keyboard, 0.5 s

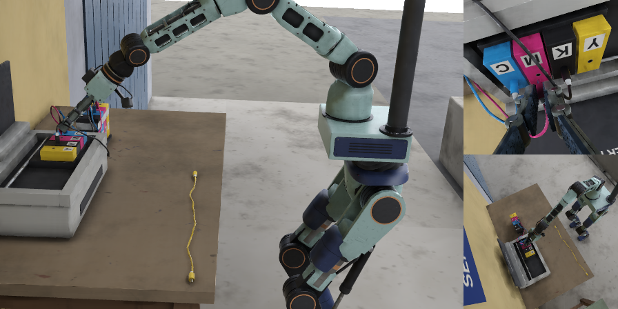R -422 559 1587, -67 74 1, -2 0 -100, 11. Base. Camera 737, 2 37 93, 100 -4 0

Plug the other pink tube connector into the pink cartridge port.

> f5 s1 x11
